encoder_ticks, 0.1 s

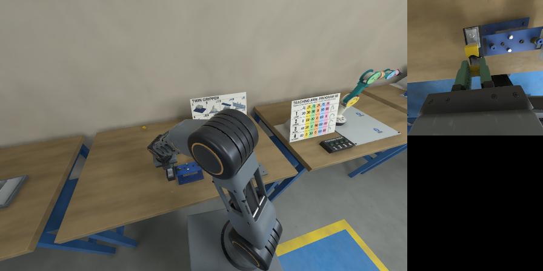R joints -40 20 115 -12 34 42, 411 264 179, 21 3 -98, 13 -99 0, 19. Torso joints 585. Base. Head -10 46. Camera 19 153 763, 68 -12 -72, -17 -98 0
1596,2280,3361,1915,2436,2521,19,585,0,0,2048,1934,2572

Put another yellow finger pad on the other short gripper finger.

1596,2288,3363,1909,2425,2528,0,584,0,0,2048,1936,2572
